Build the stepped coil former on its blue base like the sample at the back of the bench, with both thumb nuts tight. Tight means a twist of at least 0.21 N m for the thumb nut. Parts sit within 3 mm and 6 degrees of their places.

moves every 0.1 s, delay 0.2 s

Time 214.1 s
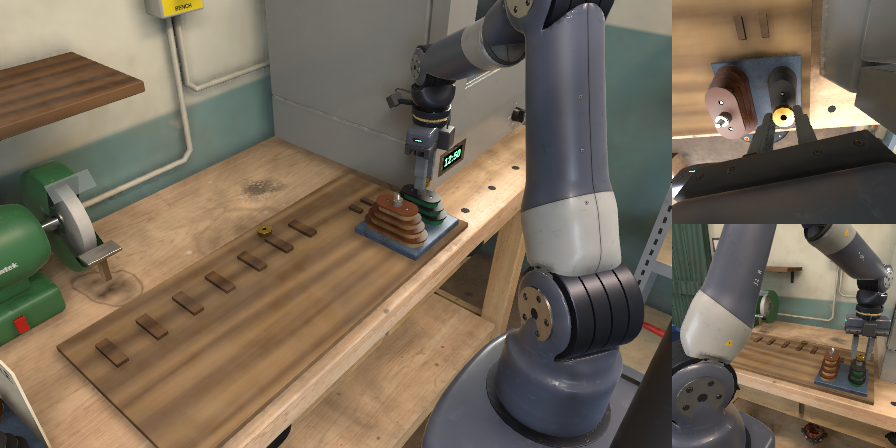C536 R542646482500600500555500583029e562541413

R500500500500555501500
R501500500500555501500
R501500500500554500500
R501500500500554500500
R502500500500554500500
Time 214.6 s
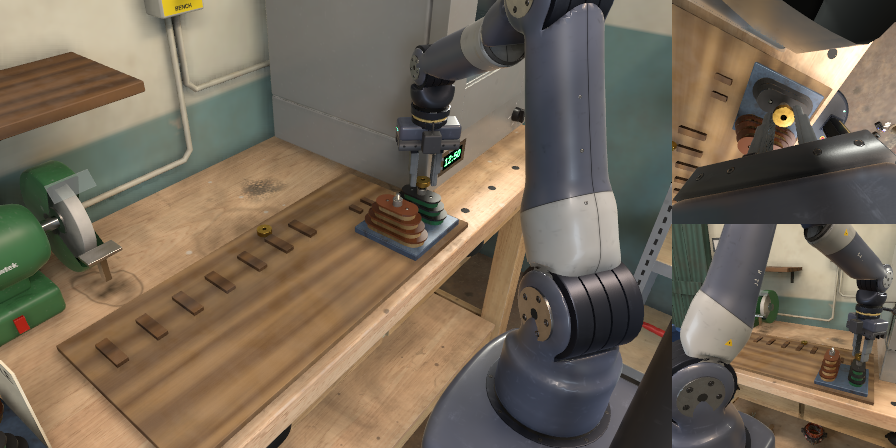C536 R542646481500600500600500496029e562541413

R502500500500554500500
R502500500500554500500
R502500500500554500500
R503500500500555500500
R503500500500554500500
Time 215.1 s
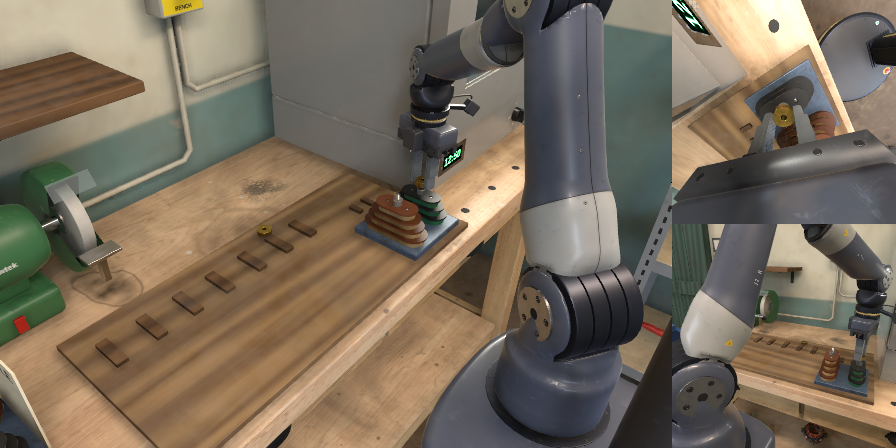C536 R542646481500600500550500413029e562542413

R503500499500554500500
R503499499500554500500
R503499499500554500500
R503499498499550499500
R503499498499531499500
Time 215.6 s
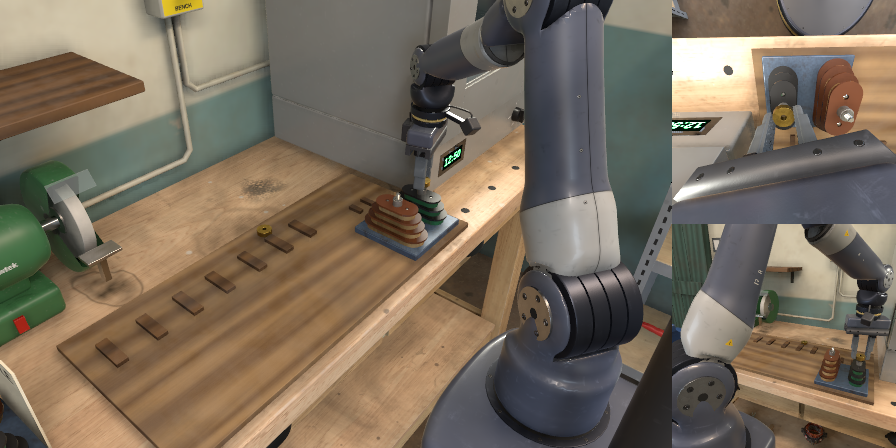C536 R541646482499600500451500413029e562542413

R503499498500512500500
R503499498500502500500
hold
R503499498499497499515
R503499498499488499511
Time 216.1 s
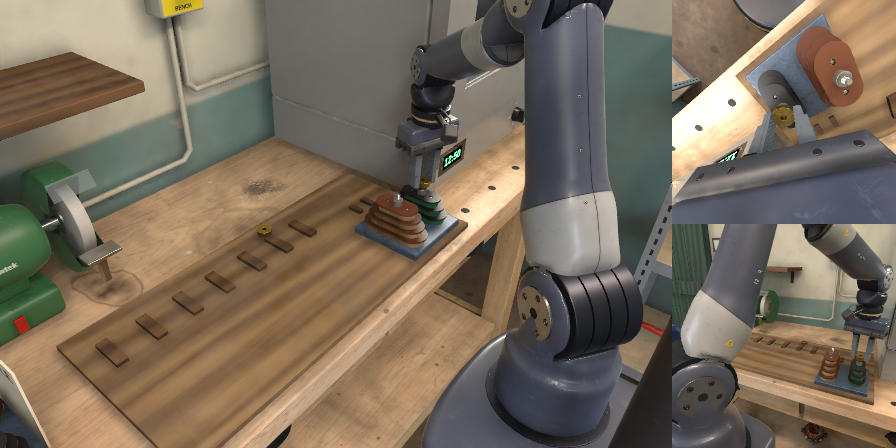C536 R542646482499600501415500447029e562541413

R501499498500476500500
R500500499500463500500
R500500500500454500500
R500500500500450500500
R500500500500449500500
